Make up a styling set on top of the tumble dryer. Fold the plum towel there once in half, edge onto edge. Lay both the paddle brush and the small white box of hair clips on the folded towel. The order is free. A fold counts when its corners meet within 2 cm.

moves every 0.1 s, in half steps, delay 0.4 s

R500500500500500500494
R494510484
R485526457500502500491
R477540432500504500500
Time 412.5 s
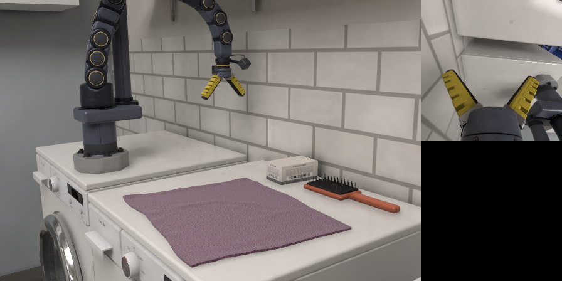C512 R509536584500600500416500446088e474456567

R471548416500504500491
R468550411500504500500
R468552411500504500491
R468552411500504500500e475540433
R470552411500504500490e472544434
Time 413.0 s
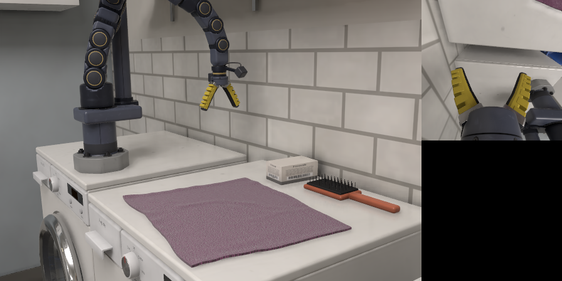C512 R504543571500600499414500448069e471460557

R470552411500506500500
R471552409500506500490
R469550409500504500500
R468552413500504500492e484538450
R472548420500504500500e489534458
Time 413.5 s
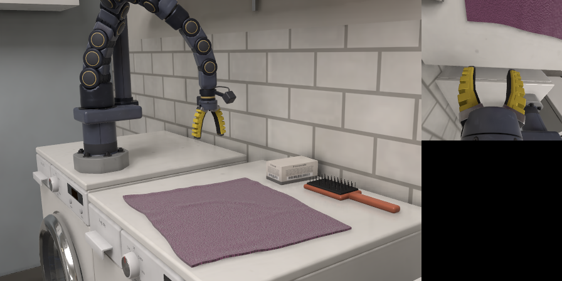C512 R494559544500600500412500452049e464471540

R474544427500504500500e493532463
R483530450e498522477
R494512478e501508490
hold
hold
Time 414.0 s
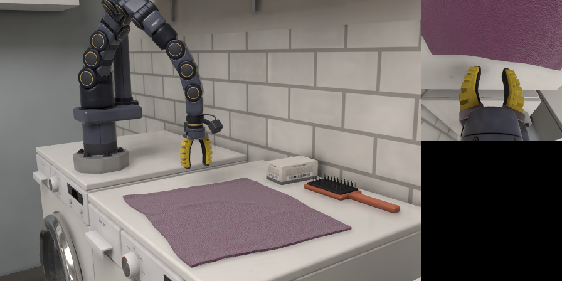C512 R486572522500600501410500456039e460481527

R500502500
R500516500
R500532500
R500536500
R500534500
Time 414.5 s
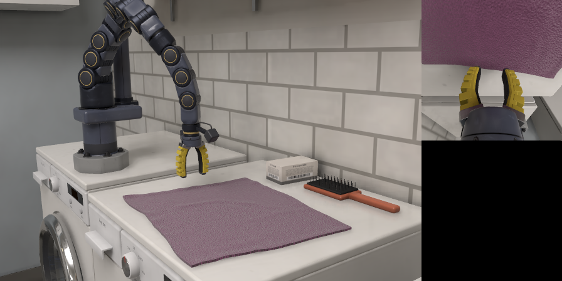C512 R486573521500600500410500455039e460482526

R500530500
R500526500
R500516500
R499510502
hold
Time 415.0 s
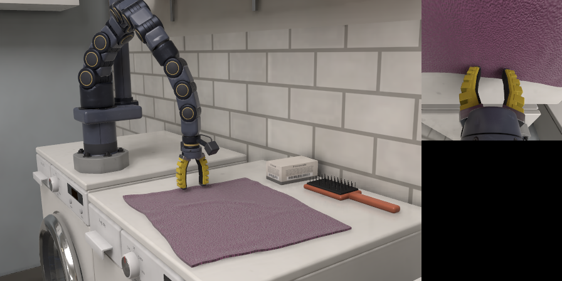C512 R486582521500600500410500455039e464489526

hold
R492506521
R485504540500500500500
R479504548
R478504552e507492512
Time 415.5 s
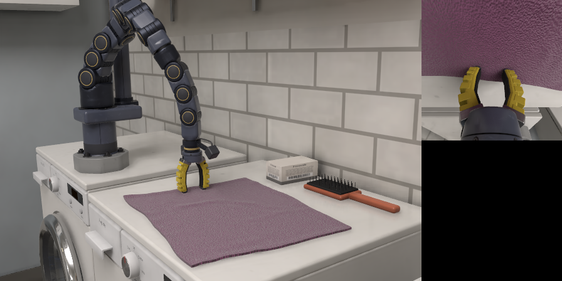C512 R486583521500600500410500455039e464489526

R476504550e514492518
R477504546e521492522
R484504529
hold
hold
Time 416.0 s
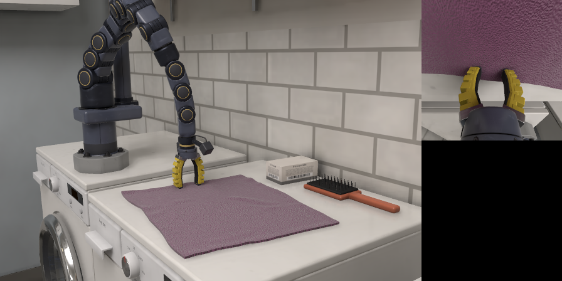C512 R482583532500600499411500455039e466486529

hold
R499476502
R499448496
R501442467496498499500
R503452436493496496500
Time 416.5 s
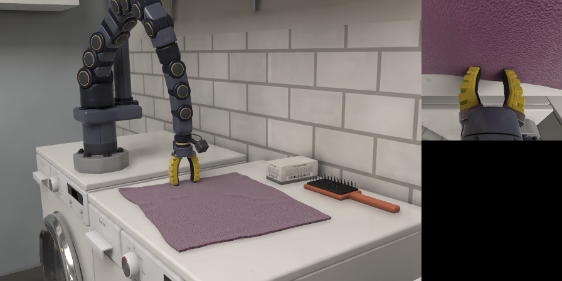C512 R480582536500600500411500455039e468485531

R503472414493496496500
R504490400491496494500
R503498397489494493500
R503500395489494493500
R503500395489494495500
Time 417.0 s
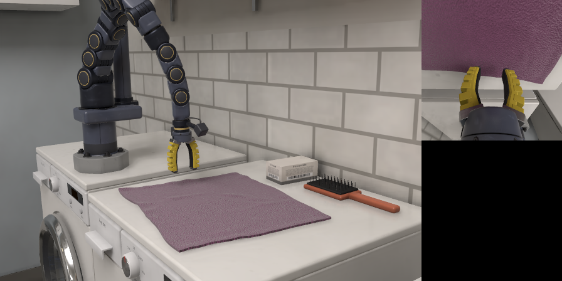C512 R480571524503600496411501454039e456478526

R503500395487494494500
R503500395487496494500e517514476
R505500396489496493500e525516476
R505502396489494493500
R506498394487494494500
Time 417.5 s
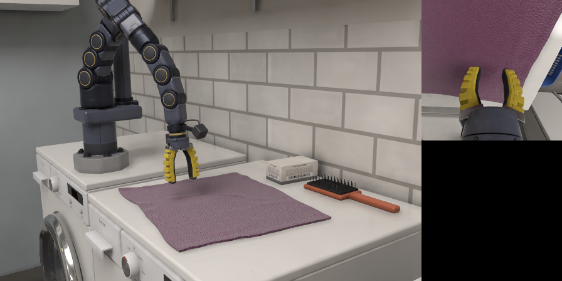C512 R481570495509599487414501449039e451483519

R503498395487494494500
R504498393488494492500
R506498392488496492500
R505500396489496495500
R505500404489496495500
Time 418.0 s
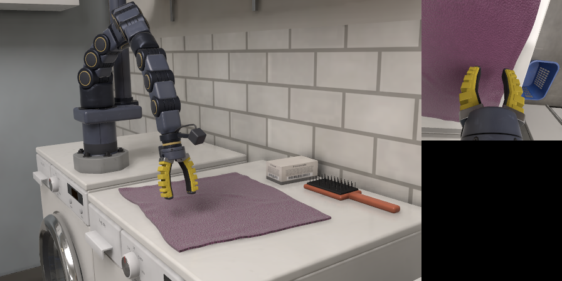C512 R481570464516596477417501444039e458489511

R507502421491494494500
R506502456495496497500e492538475
hold
hold
hold
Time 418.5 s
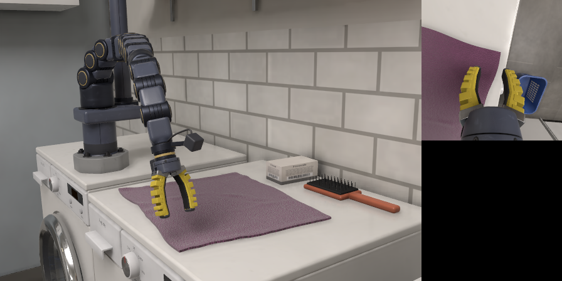C512 R482570440522593471420500440039e459505500

R502522494497490497500
R503542488493478494500
R501548488494476492500
R503544490493480494500
R500538492495488497500e483528487
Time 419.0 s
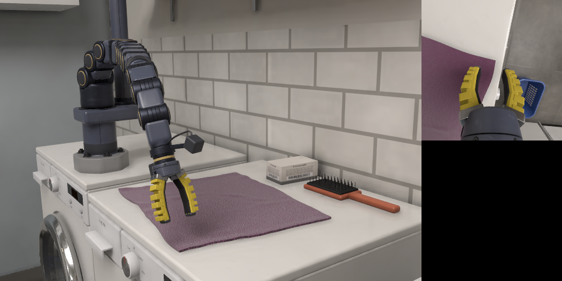C512 R482573439525592470423500436039e458508498

R501532496
R499518498
hold
R498506501
hold
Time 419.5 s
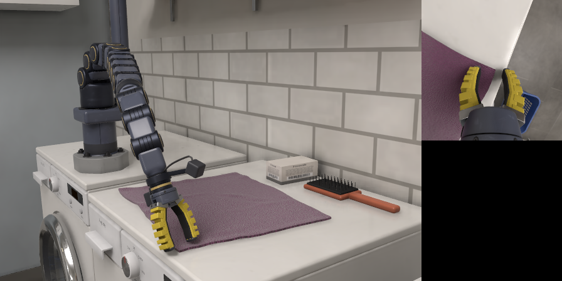C512 R483582437532590470431500427039e453518494

R499506502499500502487
R501506504
R504508507501500502476
R506508510
R506508510500502500491
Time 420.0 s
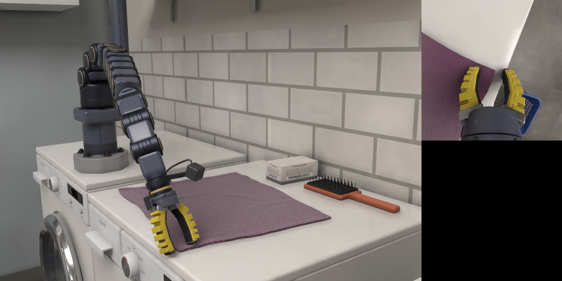C512 R483582437532590470431500427039e453518494

R507506512500500500491
R507506512501500502494
R506506508501500502495
hold
R501506504500500500500
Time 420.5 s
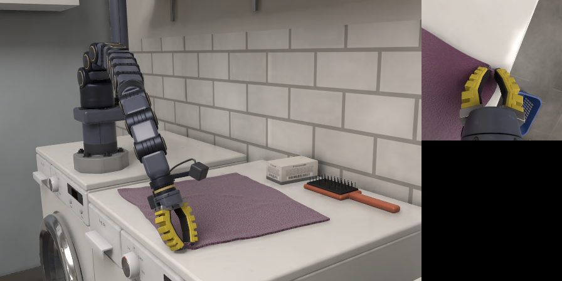C512 R485583439532590470431500427008e454516495

R500504506
R496490514502492507500
R491472525503484511500
R487454532504480516500
R486444536504476518500
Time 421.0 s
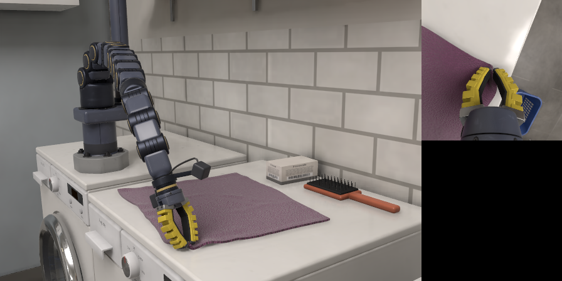C512 R485582440532590470432500427003e455515496

R485444540504474518500
R485442540504472518500
R483442541503462519500
R482444545503454519500
R482442543503450519500
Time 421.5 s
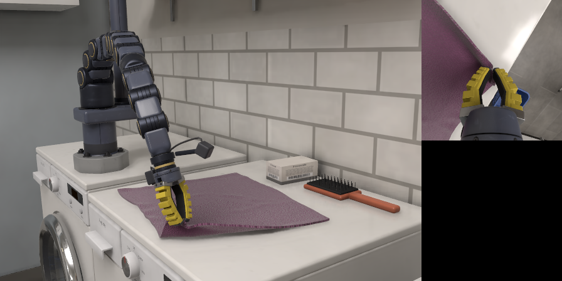C512 R482571448524594477447493416003e455497498

R482448545503450519500
R482446545504448518500
R479450548504448518500
R479452548504446516500
R478454550507444512500
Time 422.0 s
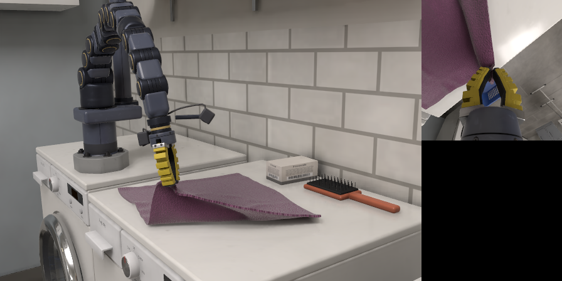C512 R477555461513598488491489401003e453479503

R478458550507446512500
R479462548507448512500
R481466538506456510500
R485476533504466507500
R493486519503482503500
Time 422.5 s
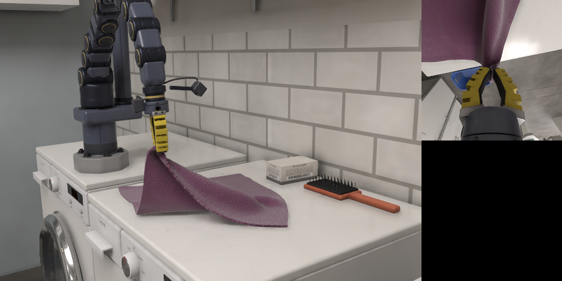C512 R471544473505600496537495407003e451465510

R498494506502494501500
R500500500
hold
hold
hold
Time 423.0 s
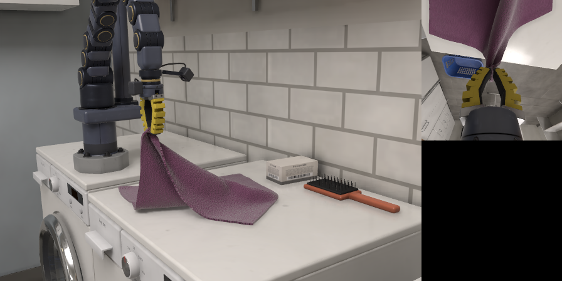C512 R468538480500600500559500420003e450459515

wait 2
R491506518500490500500
R479512538500480500500
R472514550500472500500
R468516558500468500500
R467522561500466500500
R466528563500464500500
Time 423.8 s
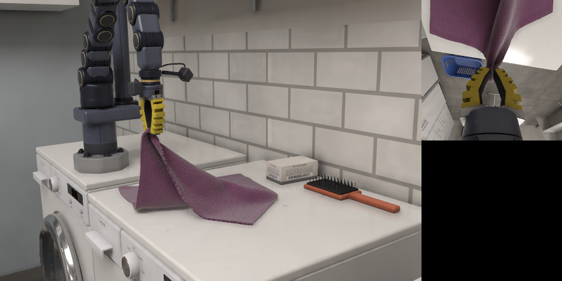C512 R467539483500600500563500423003e448458516

R470532558500462500500
R471540552500462500500
R472548550500462500500
R472552548500464500500
R476552543500466500500
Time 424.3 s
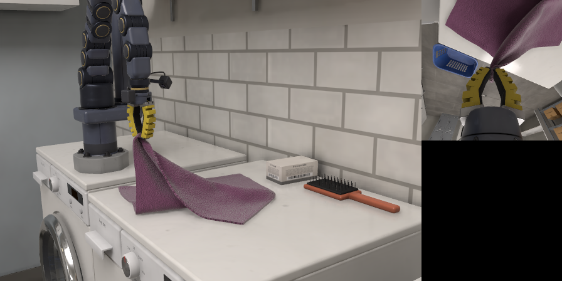C512 R458545498500600500584499446003e442456523

R478554544500466500500
R478556542500470500500
R478556542502476501500
R482548535500480500500
R486538527500484500500
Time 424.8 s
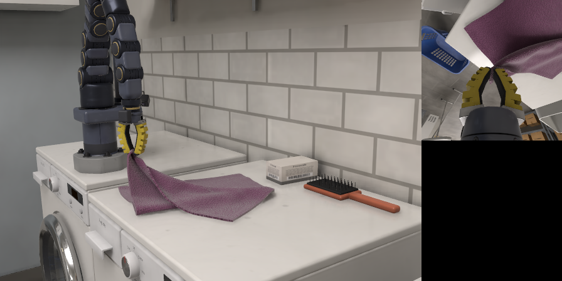C512 R451559511500600500597500477003e441463524

R491522516
R497508505500498500500
hold
hold
hold
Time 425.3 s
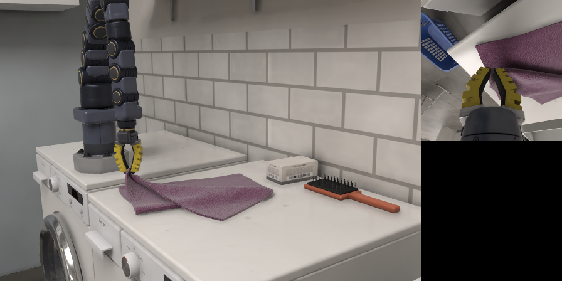C512 R447572521500600500600500497003e445473523

R489514503
R479530507
R477538508
R479534509500500500523
R486520507
R495508503
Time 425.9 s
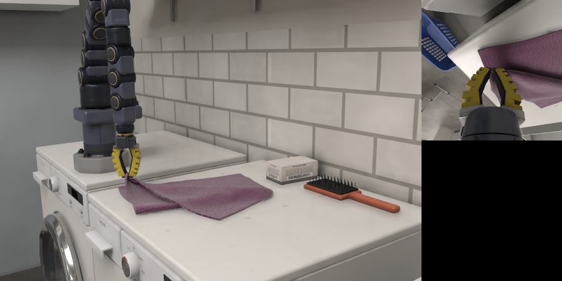C512 R444575522500600500600500497003e445476522

hold
hold
hold
hold
hold
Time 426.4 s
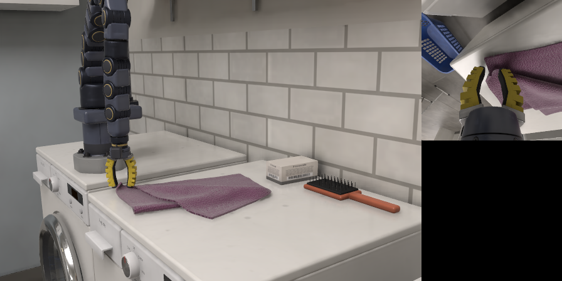C512 R441580523500600500600500497026e445481520

R503468495
R508440488500502500500
R524434473499512498500
R540442461500524500500
R558466447502542501500
R574492435500556500504
R580506433499562502500
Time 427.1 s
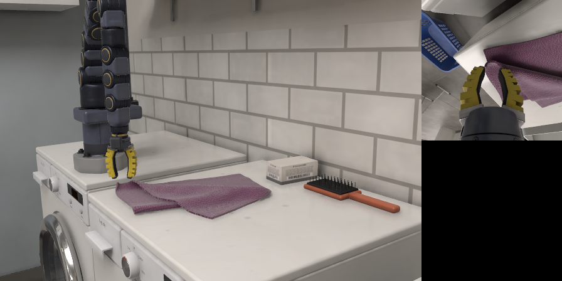C512 R444570520500600500600500493026e441471522

R580510433499564502503
R580508433498564499500
R580510433500562500500
R583508431500562500500
R580510433498562499500
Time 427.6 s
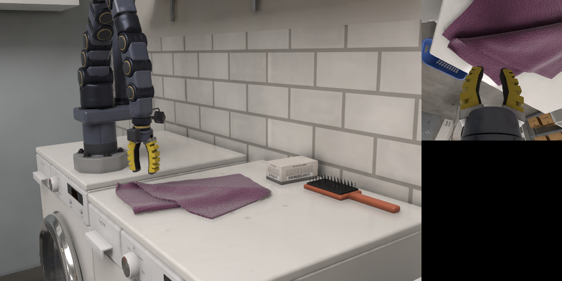C512 R465567501499600501581501441034e451471518

R577508436498560499500
R574508439498558499504
R567508444500552500500
R557508449499544502500
R543506462498534501500
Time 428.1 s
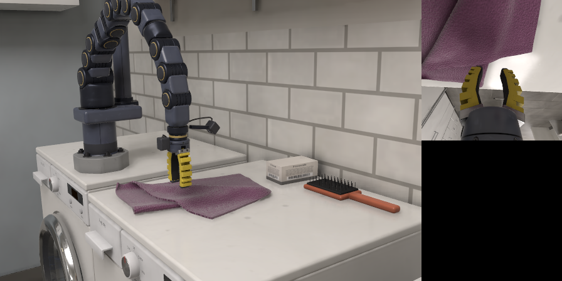C512 R487569483500600501536501407034e466482512

R521502483498518499500
hold
hold
hold
R499520502500500500500
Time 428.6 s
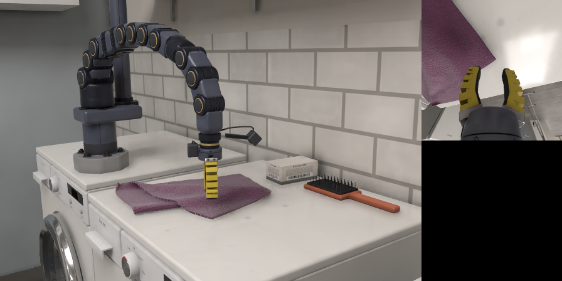C512 R498571474500600500506500400040e474495508

R501542502500502500500
R501548504
R501544504500502500500
R499540502
R500532500
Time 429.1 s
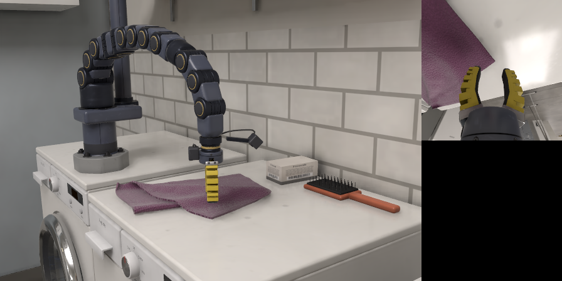C512 R498575474500600500505500400040e474498507

R501516498
hold
hold
R500508500
R499508502498500499486
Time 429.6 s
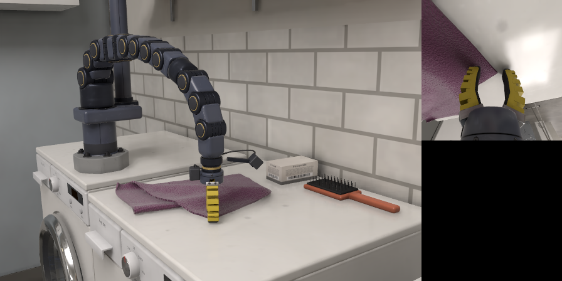C512 R498583475500600501504501400040e475505507

R500506506
R499506510498500499475
R499506510
R499506512499500502491
R498506516499500502491
R498506514500500500494
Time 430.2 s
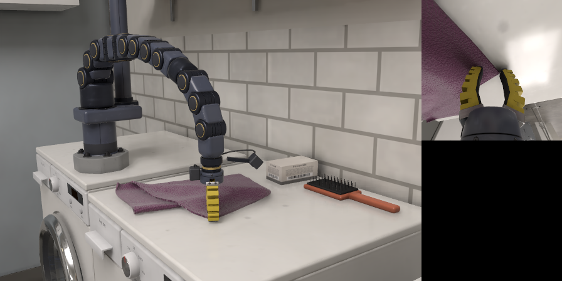C512 R498583476500600500504500400018e475504507

R498504508500500500495
hold
hold
R502498509
R505482520500502500500
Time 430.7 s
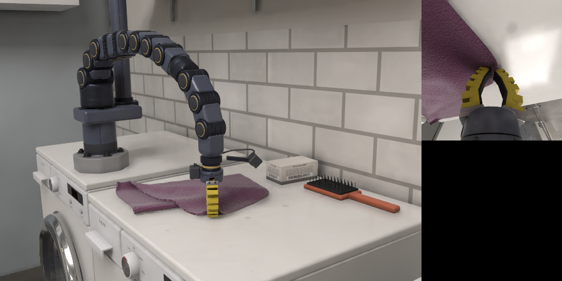C512 R498583478500600500504500400004e475502509

R508464531500504500500
R510448538500506500500
R511442542500506500500
R511440544502508501500
R512442547502508501500
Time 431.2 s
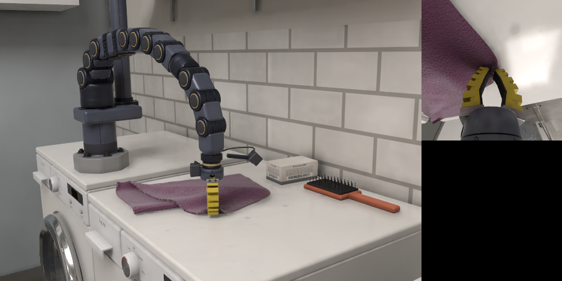C512 R499581481500600500503500400004e476497511

R516444550500508500500
R515450554500508500500
R516452556500508500500
R515456558501510502500
R515458560501510502500
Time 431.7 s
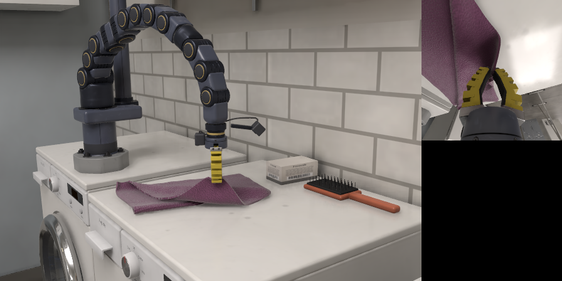C512 R502564495500600500495500400004e478480521

R516466562500510500500
R519476567500510500500
R519494569502510501500
R519514569502510501500
R517528567500510500500
